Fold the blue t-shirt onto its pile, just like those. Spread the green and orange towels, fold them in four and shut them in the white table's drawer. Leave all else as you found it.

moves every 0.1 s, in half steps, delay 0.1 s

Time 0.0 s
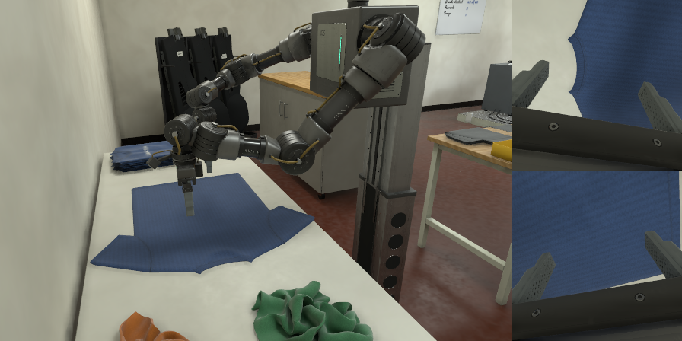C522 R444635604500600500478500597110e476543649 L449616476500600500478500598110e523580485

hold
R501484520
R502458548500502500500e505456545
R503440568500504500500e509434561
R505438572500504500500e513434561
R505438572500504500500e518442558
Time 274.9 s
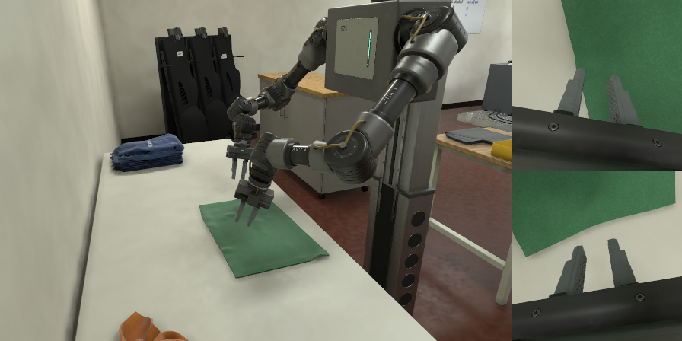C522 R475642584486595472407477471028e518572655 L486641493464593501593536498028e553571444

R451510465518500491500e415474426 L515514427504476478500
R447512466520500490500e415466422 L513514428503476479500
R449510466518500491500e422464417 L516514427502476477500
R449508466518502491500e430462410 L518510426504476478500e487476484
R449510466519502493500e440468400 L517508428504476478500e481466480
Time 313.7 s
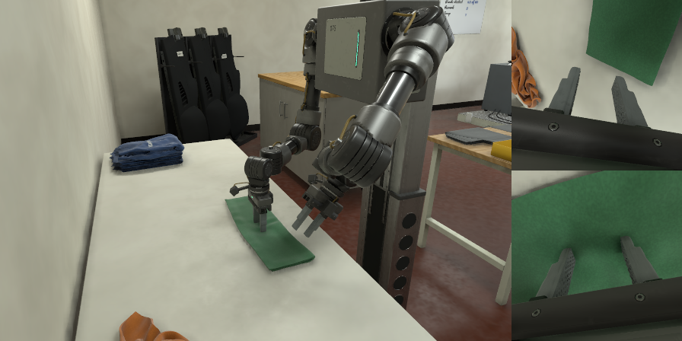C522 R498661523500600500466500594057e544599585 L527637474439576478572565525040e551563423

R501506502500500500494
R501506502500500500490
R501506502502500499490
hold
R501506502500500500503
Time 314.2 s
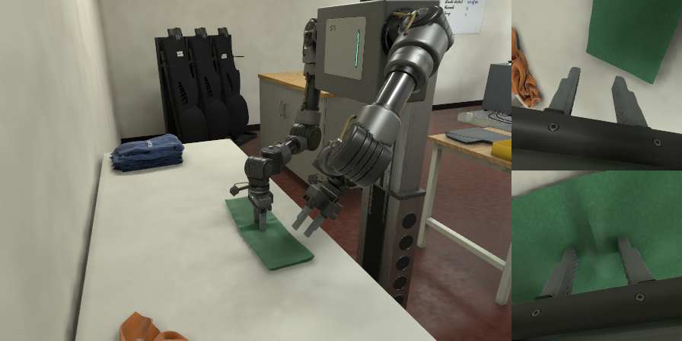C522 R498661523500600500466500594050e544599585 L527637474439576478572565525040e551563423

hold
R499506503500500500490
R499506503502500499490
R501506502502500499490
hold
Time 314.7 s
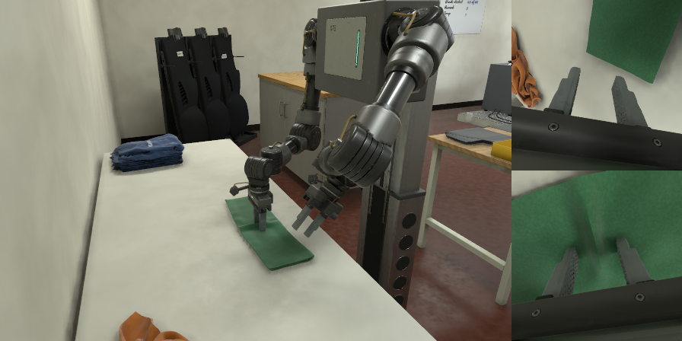C522 R498661523500600500466500594043e544599585 L527637474439576478572565525040e551563423

R501506502500500500503
hold
R501506502500500500490
R501506502500500500490
R501506502499500498490
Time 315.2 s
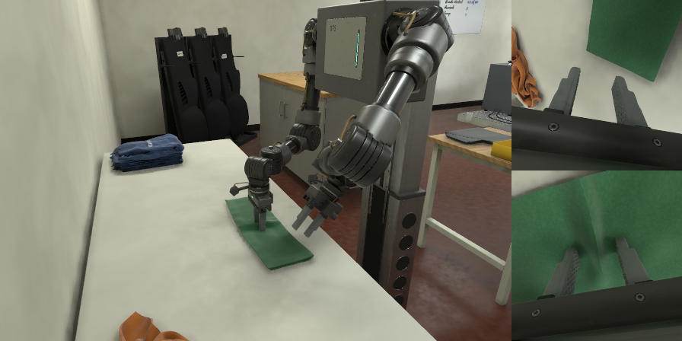C522 R498661523500600500466500594045e543599585 L527637474439576478572565525040e551563423

hold
R501506502500500500504
hold
R501506502502500499490
R501506502502500499490
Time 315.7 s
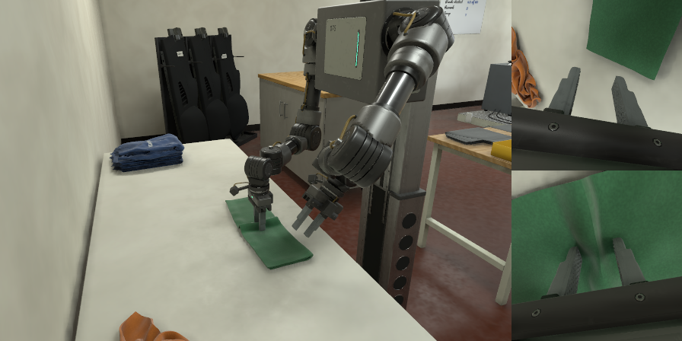C522 R498661523500600500466500594040e544599585 L527637474439576478572565525040e551563423

hold
R501506502500500500503
R501506502500500500494
hold
R501506502500500500490
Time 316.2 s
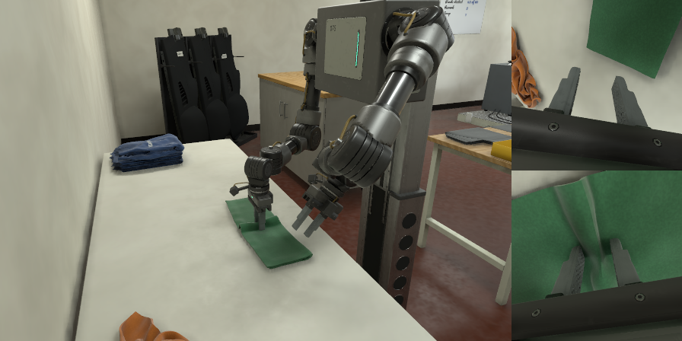C522 R498661523500600500466500594032e544599585 L527637474439576478572565525040e551563423

R501506502500500500490
hold
hold
R501506502500500500493
hold
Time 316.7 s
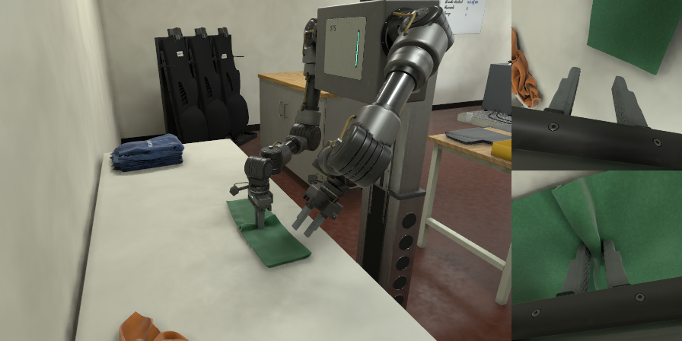C522 R498661523500600500466500594013e544599585 L527637474439576478572565525040e551563423

R501506502502500499493
R501506502501500497493
hold
R501506502500500500500
R501506502500500500495
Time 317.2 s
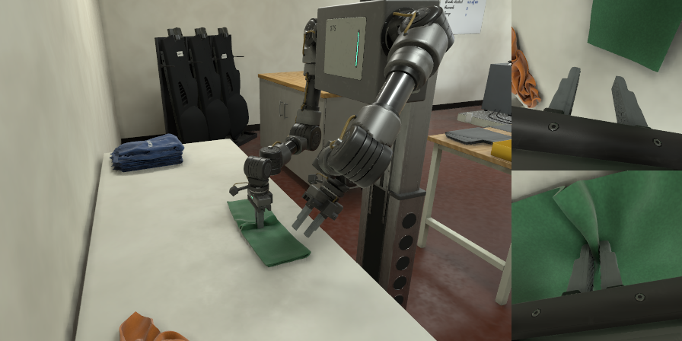C522 R498661522500600500466500594009e544598585 L527637473439576478572565525040e551563423

hold
hold
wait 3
R501490502500500504500
R498470501499498507500
R496458502500496509500
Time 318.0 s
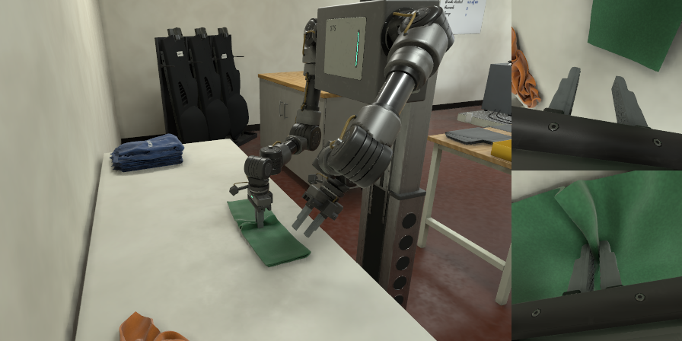C522 R498660523499600500466500594008e544599586 L527637473439576478572565525040e551563423

R497454499500496509500
R497454499498496510500
R496454497498496510500
R496454497500496509500
R496454500501496511500e474498515
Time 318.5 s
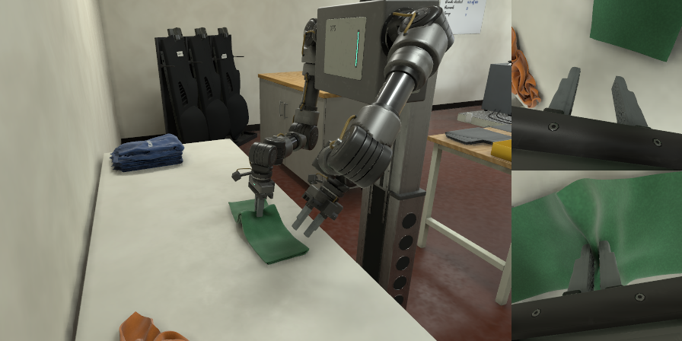C522 R497648522490599498463498593008e542599590 L527637473439576478572565525040e551563423

R496454500501496511500e472498516
R497456499500496509500e477496512
R497472499
R499490498499498503500
hold
